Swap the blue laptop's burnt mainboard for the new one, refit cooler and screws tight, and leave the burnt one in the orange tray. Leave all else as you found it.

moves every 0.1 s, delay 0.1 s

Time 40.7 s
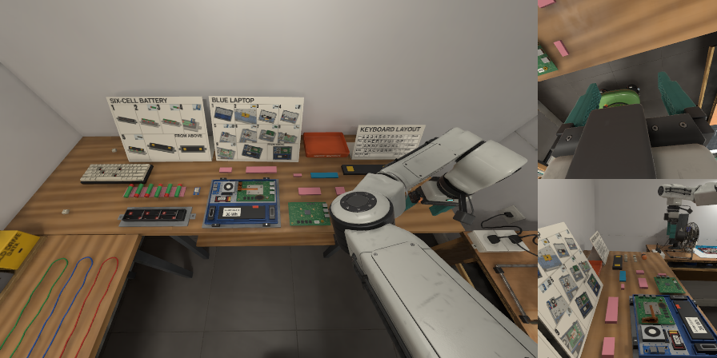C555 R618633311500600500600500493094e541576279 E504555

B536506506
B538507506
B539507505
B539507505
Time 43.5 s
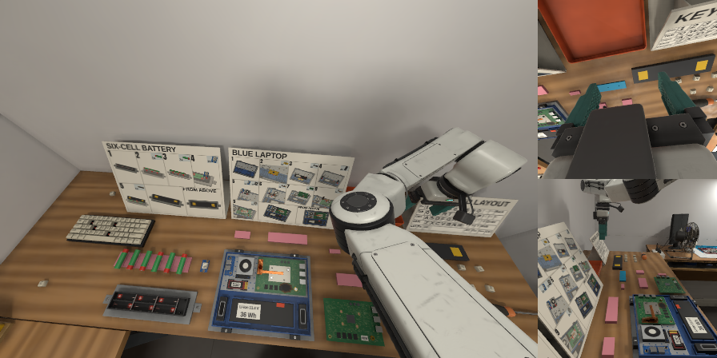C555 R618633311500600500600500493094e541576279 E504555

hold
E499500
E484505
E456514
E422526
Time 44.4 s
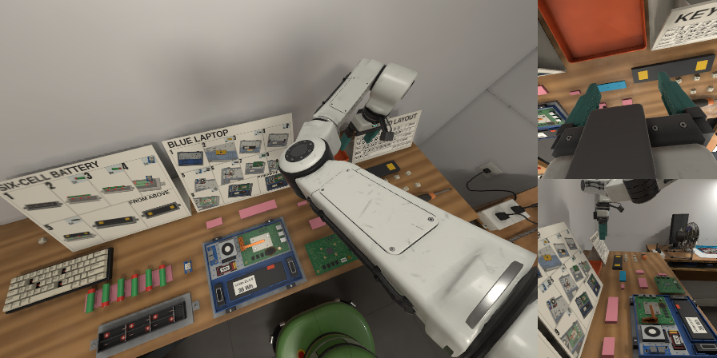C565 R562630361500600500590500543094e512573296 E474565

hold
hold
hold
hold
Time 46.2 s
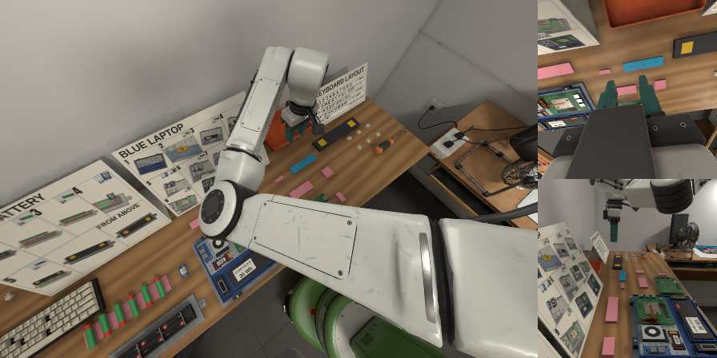C568 R518626334500600501582500558028e481576257 E465568

R470495450e487491444
R470495450e492493443
R470495450e496491442
R470495451e499489442
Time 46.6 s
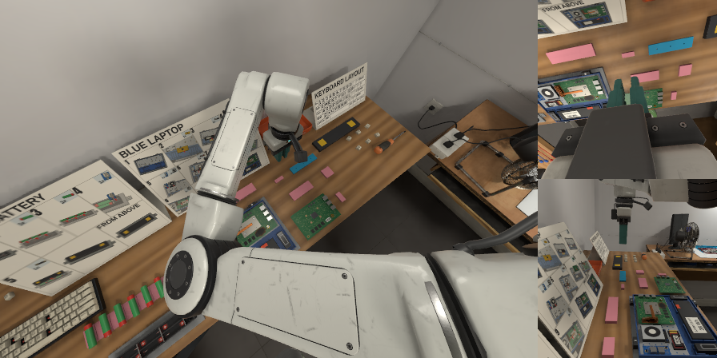C568 R506624314500600501582500558013e477573233 E465568

R470495451e503487442
R470496451e506486443
R470495452
R472496454
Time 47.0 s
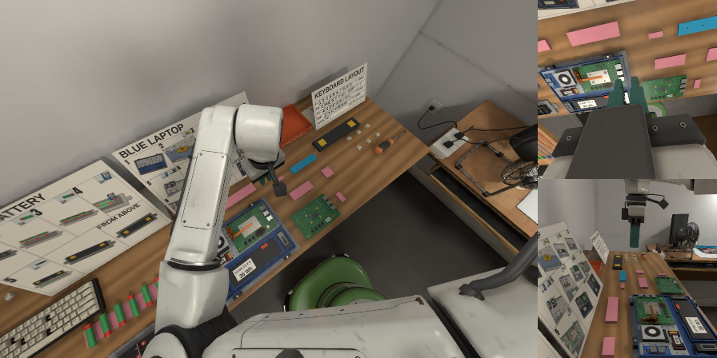C568 R494622294500600501582500558013e480567209 E465568

R475496458
R478496463
R480496467
R483497472
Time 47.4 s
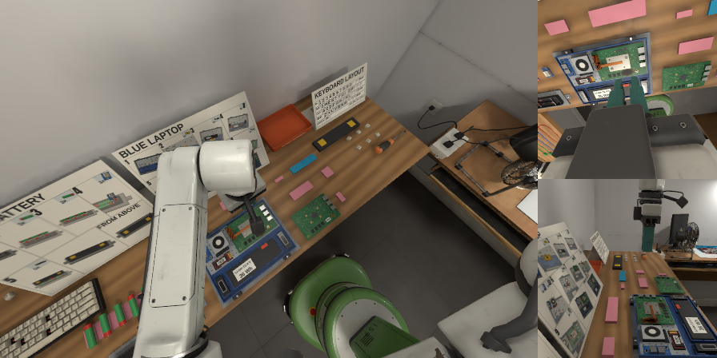C568 R484620277500600500582500557013e486562192 E465568

R486498477
R489498482
R492498487
R496499493
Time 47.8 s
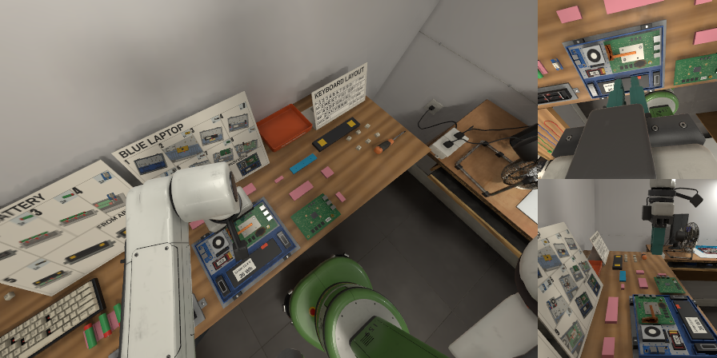C568 R478620268500600500582500558013e490559185 E465568

hold
hold
R500500500
R500504500e498501500
R500510500e499508500
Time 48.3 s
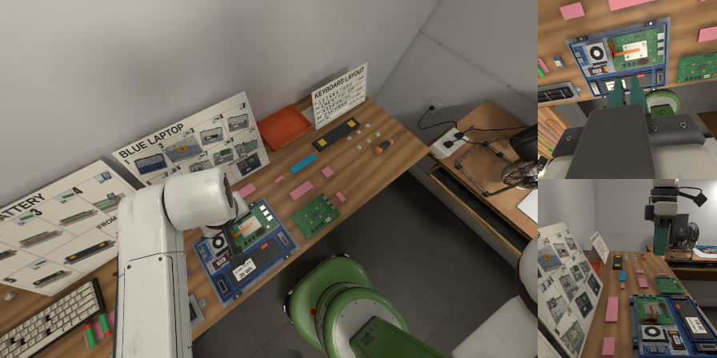C568 R477620267500600500582500558013e490559185 E465568

R500517500e500516500
R500523500e501521500
R500525500e501523500
R500522500e500522500
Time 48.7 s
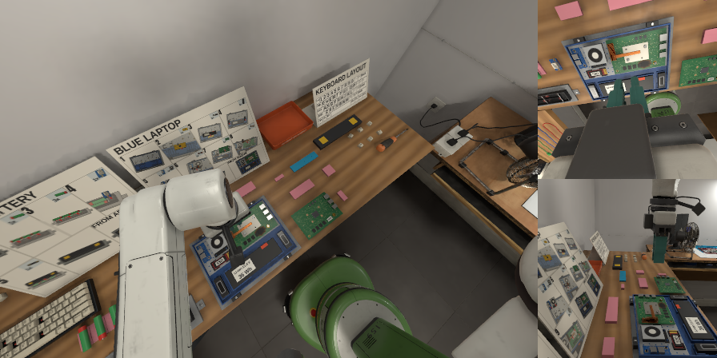C568 R477621267500600500582500558013e490561185 E465568

R500521500e500522500
R501521500e500521500
R501521500e500521500
R500521500e500521500
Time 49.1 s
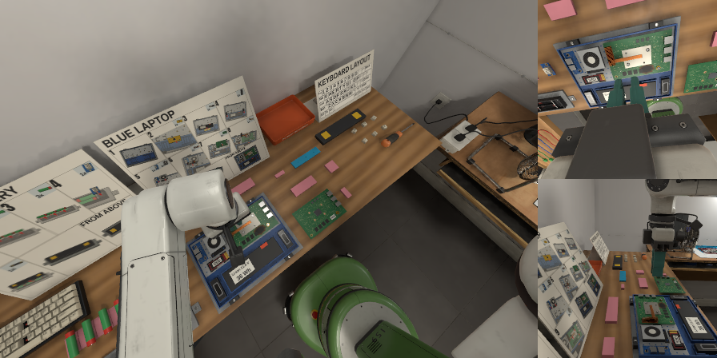C568 R477621267500600500582500558013e490561185 E465568

R500520500e500521500
R500520500e500521500
R500521500e500521500
R500519500e499520500
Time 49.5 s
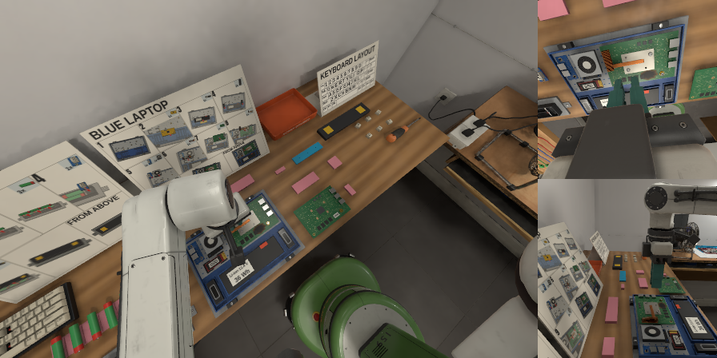C568 R477621267500600500582500558013e490561185 E465568

R500512500e498516500
hold
hold
hold
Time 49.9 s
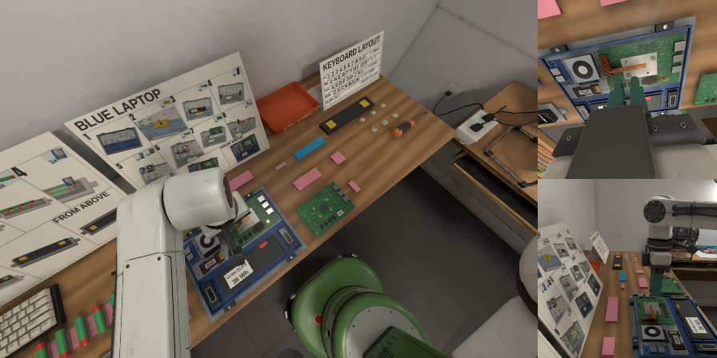C568 R477619267500600500582500558013e489558185 E465568

hold
R500501500
hold
R502503500
R505507500
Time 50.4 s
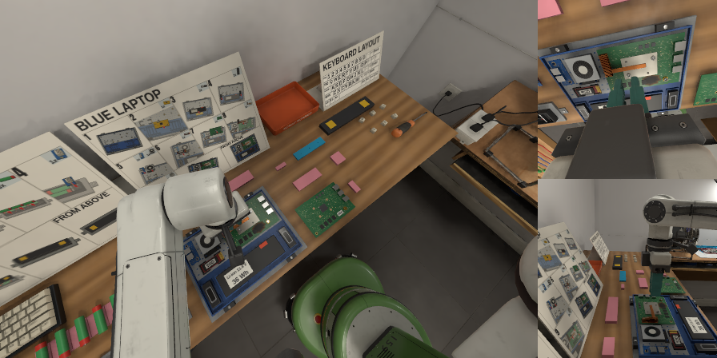C568 R477620267500600500582500558013e490559185 E465568

R507510499
R508511499
R507510500
R505508501
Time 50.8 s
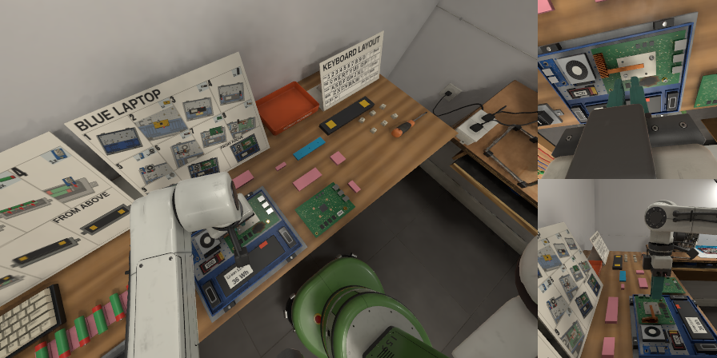C568 R480624266500600500582500558013e491561185 E465568

R503504500
hold
hold
R500500500
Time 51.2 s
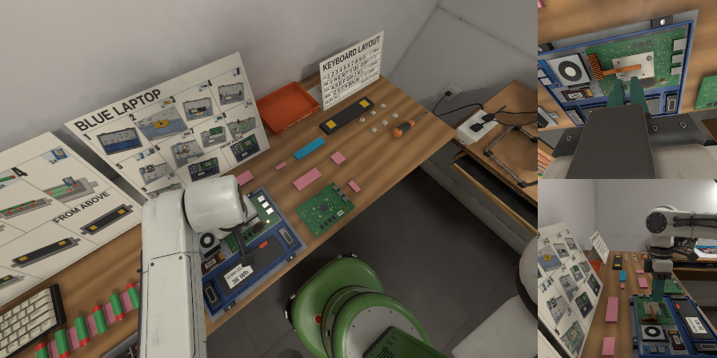C568 R481625266500600500582500558013e492562185 E465568

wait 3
R499502496500505500500
R498504492500510500500
R498506489500514500500
R498508490500516500500
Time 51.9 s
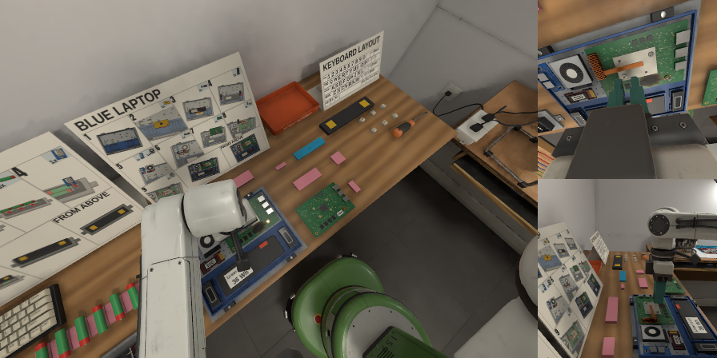C568 R480627264500600500588500547013e493560182 E465568

R498511492500517500500
R498512495500517500500
R499513497500515500500
R500513499500513500500
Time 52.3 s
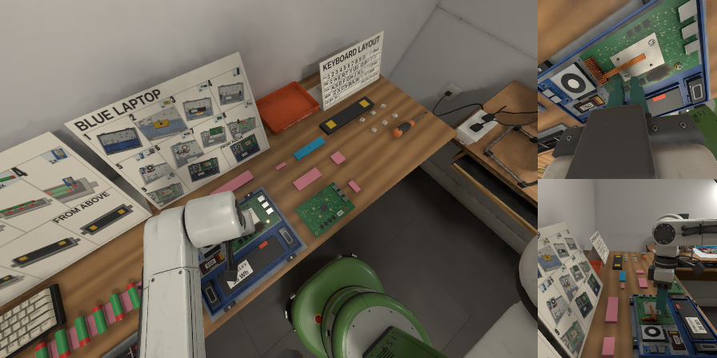C568 R480632261500600500597500525013e493558181 E465568

R501510500500508500500
R501507500
hold
hold
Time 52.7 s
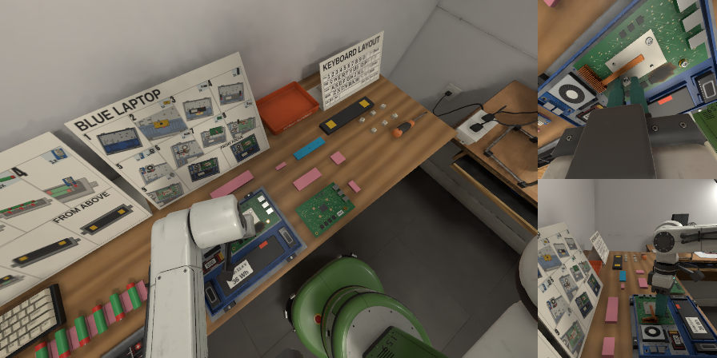C568 R480635261500600500598500518013e493559182 E465568

hold
R500500500500500500487
hold
hold
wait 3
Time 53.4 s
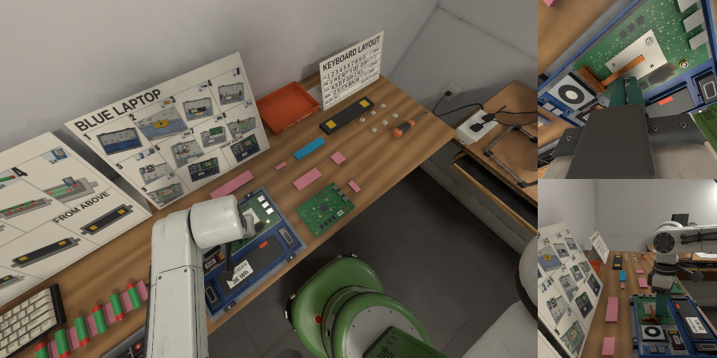C568 R480635261500600500598500518008e493559182 E465568

R500500500500499500500
R501500501500490500500
R502500501500480500500
R502500501501475500500
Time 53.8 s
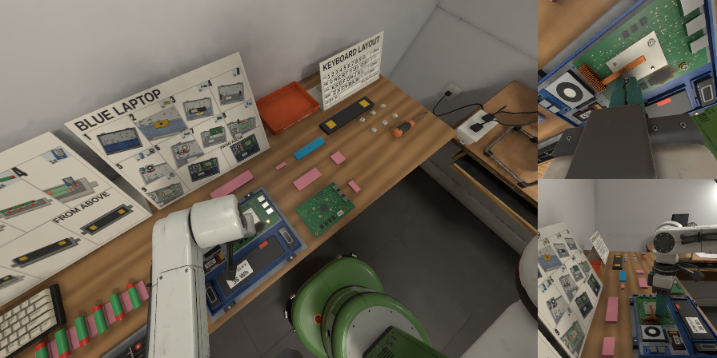C568 R480635261500600500595500531007e494561181 E465568

R502500501501474500500
R502499501500474500500
R502499502500474500500
R502499502500474500500
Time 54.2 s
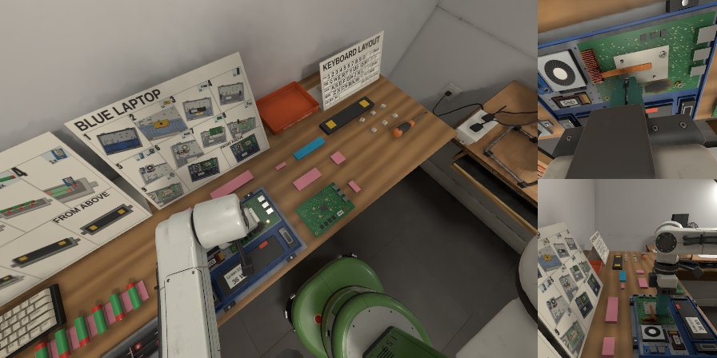C568 R481635262500600500577500564007e498567181 E465568

R501499502501474500500
R501499502501475500500e508512502
R501499502500476500500
R500499501500485500500
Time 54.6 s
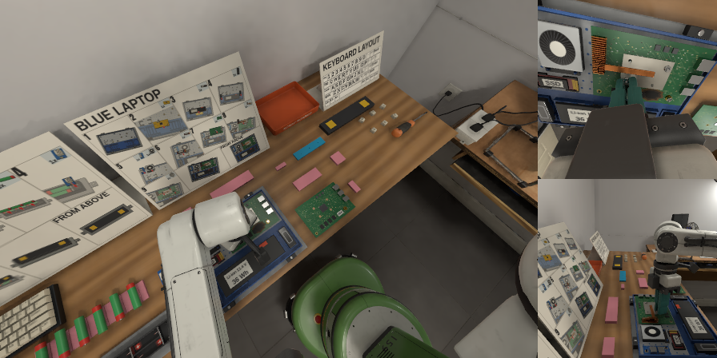C568 R482635263500600500549500587007e502573182 E465568

R500499501501494500500
hold
R500499500500500500500
hold
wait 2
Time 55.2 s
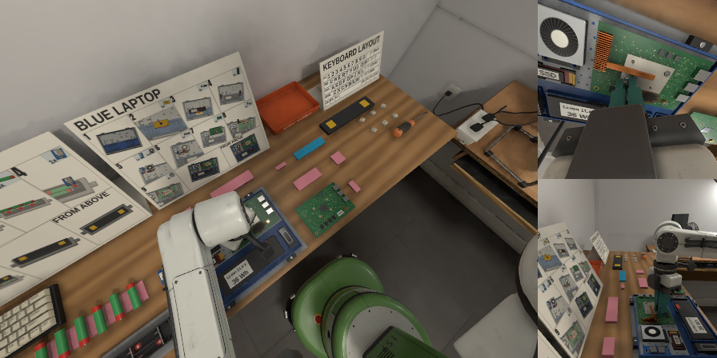C568 R482635263501600500545500589007e503574182 E465568

hold
hold
hold
R499498500500500500515
R499498500500500500504
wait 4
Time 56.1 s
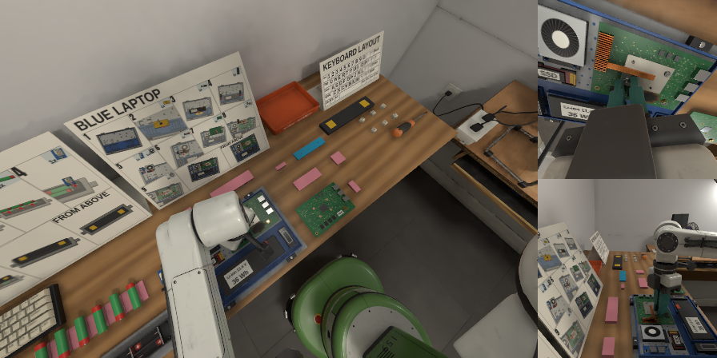C568 R481635263500600500545500589011e502573183 E465568

R501500500500501500500
R501499500500504500500
R500498500500507500500
R499498500500509500500
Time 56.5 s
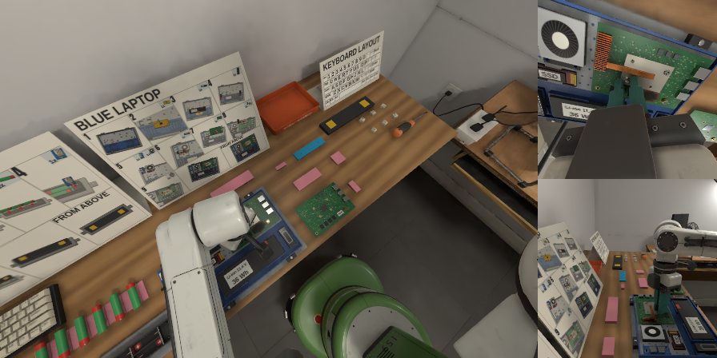C568 R481634263500600500549500587011e502573182 E465568

R499499499500513500500
R499499499500517500500
R498499500500520500500
R498500500500521500500
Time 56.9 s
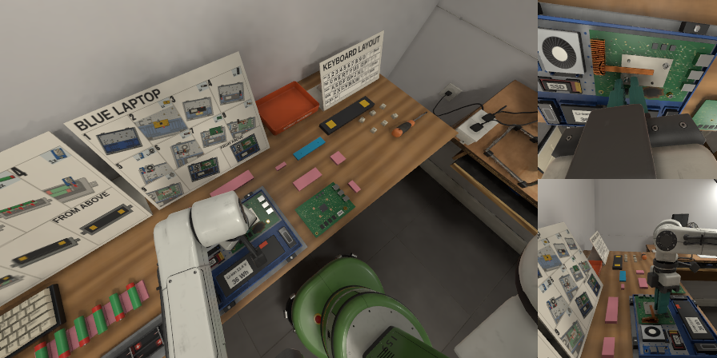C568 R481634263500600500568500574011e499569182 E465568

R498500500500522500500
R498500501500523500500
R498500501500525500500
R498500501501525500500
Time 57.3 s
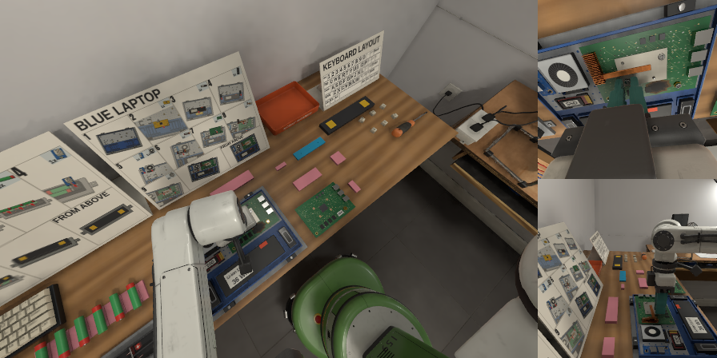C568 R480634263500600500588500547011e495564182 E465568

R498499501501526500500
R499499502500527500500
R500499502500530500500
R500500502500534500500
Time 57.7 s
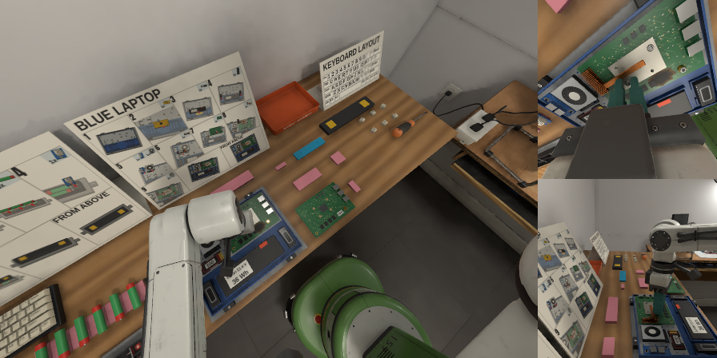C568 R479634263500600500600500510011e491558183 E465568

R500500501500541500500
R500500500500549500500e484473506
R500499500500555500500
R500499500500557500500
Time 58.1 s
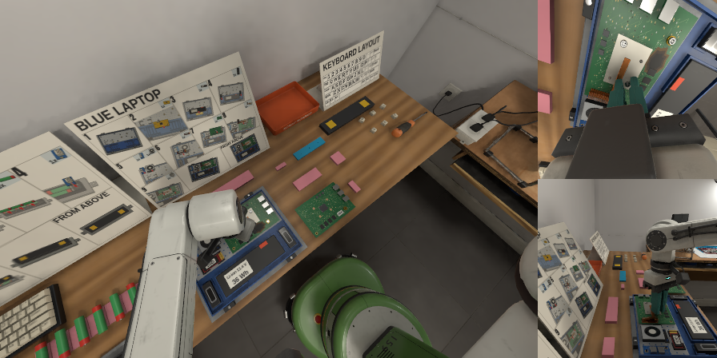C568 R479634264500600500584500446011e485549186 E465568

R500500500501557500500
R500500500501557500500
R500499500500557500500
R500499500500558500500
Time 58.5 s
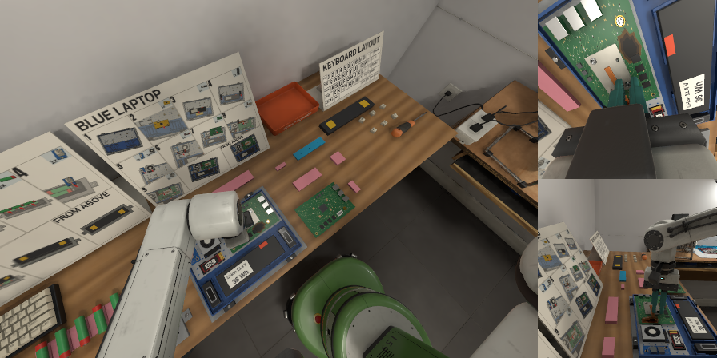C568 R479634264500600500518500402011e479539190 E465568

R500500500500556500500e494488505
R500500500500554500500e498496501
R500501500500549500500e501502497
R500501500500544500500e500501500
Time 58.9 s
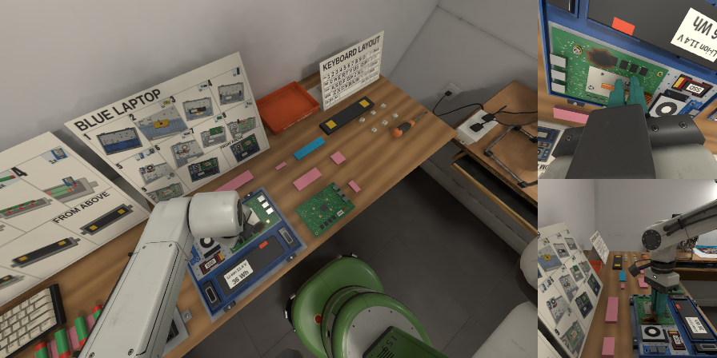C568 R479634264500600500445500417011e477535192 E465568

R500501500500532500500
R500501500500517500500
hold
hold
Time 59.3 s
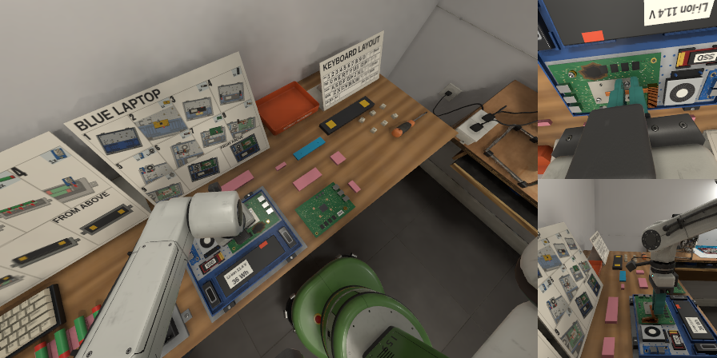C568 R479634264500600500422500437011e477534192 E465568

hold
R501501499500499500488
hold
hold
hold
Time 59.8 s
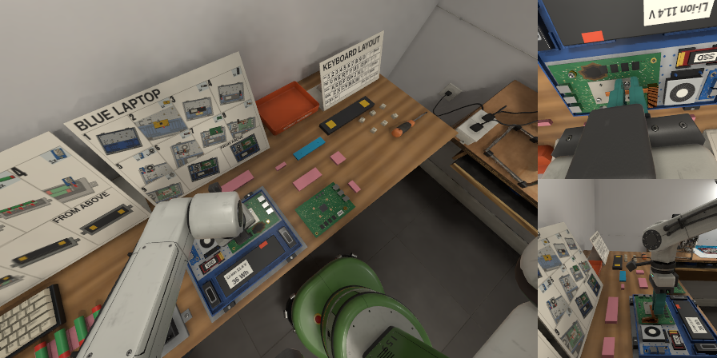C568 R479634264500600500423500437009e477535192 E465568

hold
hold
R500501500500487499500
R500501500500465499500
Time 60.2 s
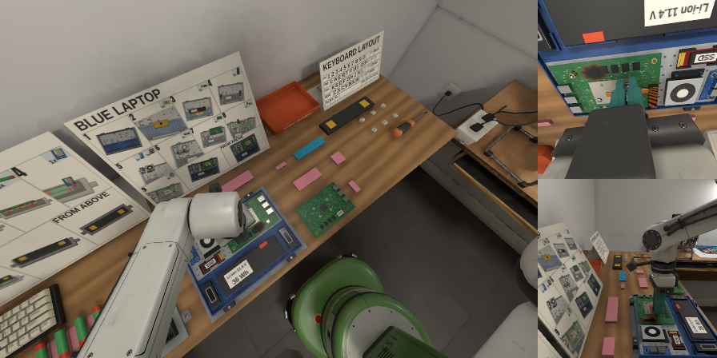C568 R479634264500600500426500432007e478535191 E465568

R500501499500448500500
R500501499500442500500
R500501499500440500500
R500501499499440500500
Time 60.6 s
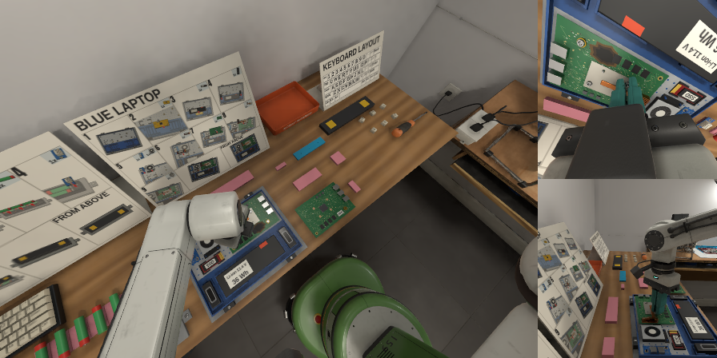C568 R479634264500600501494501400007e482544187 E465568

R500501499499440499500
R500501499500441499500
R500501499500440500500
R500501499500440500500
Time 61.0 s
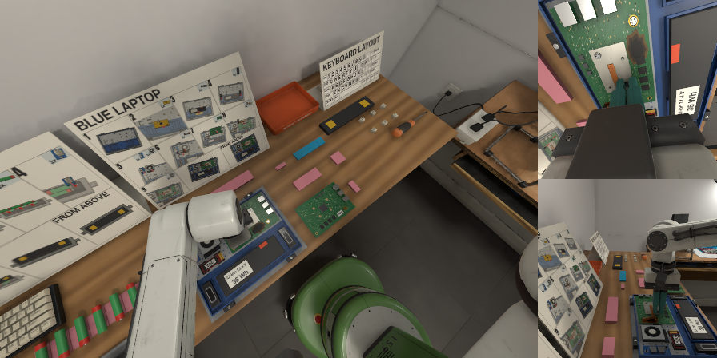C568 R479634264500600501570500428007e489555184 E465568

R501501500499440500500
R501501500499440500500
R501501500500440500500
R500500500500440500500
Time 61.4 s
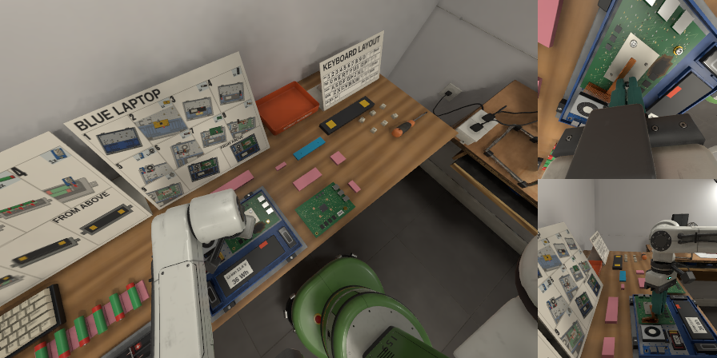C568 R479634264500600500600500504007e497568183 E465568

R500500500500441499500
R500500500500441499500
R500501500500441500500
R500500500500441500500
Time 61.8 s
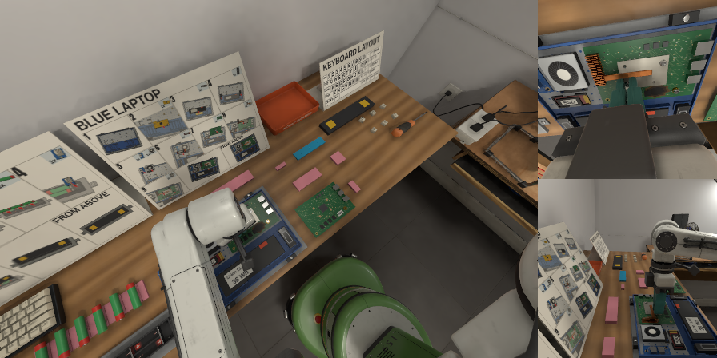C568 R480634264500600500564500577007e506581186 E465568

R500500500500441500500
R500500500500441500500e519522510
R500500500500441500500e508508504
R500500500500441500500e501500499
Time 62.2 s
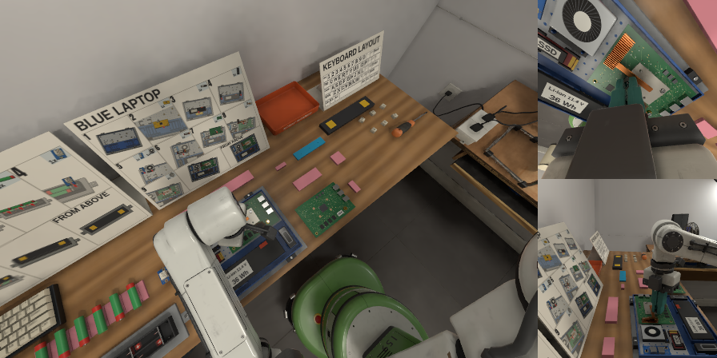C568 R480634264500600500486500599007e514590190 E465568

R500500500500441500500e500500499
R500500499500442500500e502502500
R500500499500454500500e504504502
R500500499500476500500
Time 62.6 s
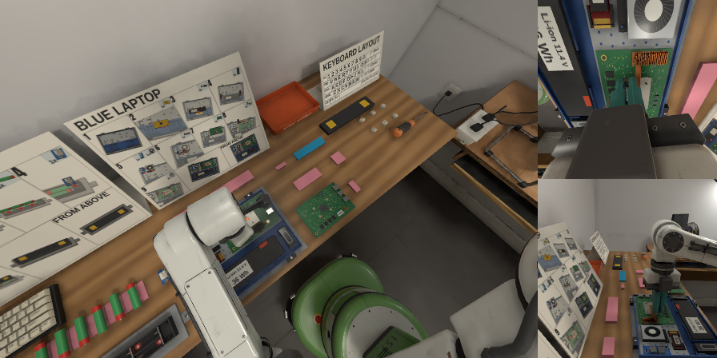C568 R479634264500600500420500560007e515590190 E465568

hold
hold
R500500500499500500514
R500500500499500500505
